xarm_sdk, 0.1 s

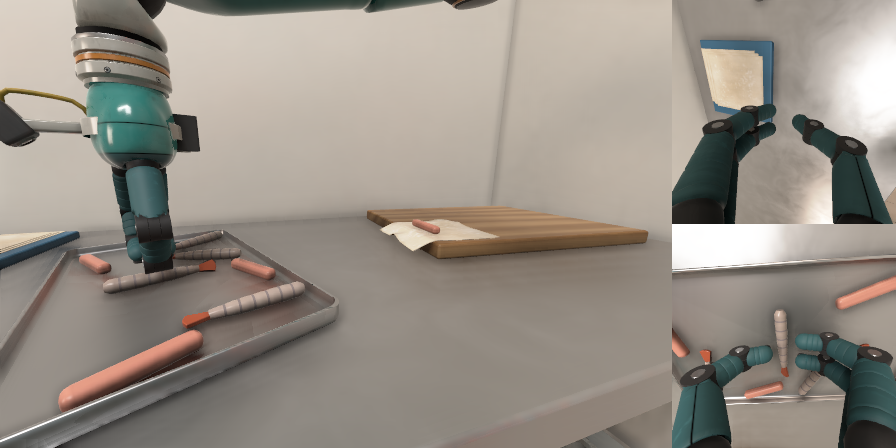R 453 58 872, 0 0 -100, 94 34 0, 22, tips 0 -20 129, 12 19 131, -12 19 130. L 475 324 962, 31 0 -95, -95 1 -31, 17, tips 0 18 145, 12 -17 147, -12 -17 146. Base. Head -18 12. Camera 184 -29 958, 93 -30 -21, -31 -95 0
right.set_servo_cartesian([452.5, 58.0, 871.8, -180.0, 0.1, 110.0])
right.set_gripper_position(147)
right.move_thumb(0.0, -19.9, 129.1)
right.move_index(11.5, 19.0, 130.8)
right.move_middle(-11.5, 18.8, 130.4)
left.set_servo_cartesian([475.2, 324.3, 962.1, -161.8, -0.1, -90.5])
left.set_gripper_position(117)
left.move_thumb(0.0, 17.8, 145.1)
left.move_index(11.5, -16.6, 146.6)
left.move_middle(-11.5, -16.5, 146.2)
base.move(0.0, 0.0, 0.0)
head.move(-17.9, 12.0)

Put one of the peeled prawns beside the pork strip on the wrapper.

right.set_servo_cartesian([451.6, 56.5, 864.3, -180.2, -0.2, 110.0])
right.move_thumb(0.0, -20.7, 129.1)
right.move_index(11.5, 19.3, 130.7)
right.move_middle(-11.5, 19.3, 130.5)
left.set_servo_cartesian([475.5, 324.4, 962.2, -161.8, -0.1, -90.5])
left.set_gripper_position(118)
left.move_thumb(0.0, 18.0, 145.0)
left.move_index(11.5, -17.7, 146.4)
left.move_middle(-11.5, -16.6, 146.3)
base.move(0.1, -0.1, 0.0)
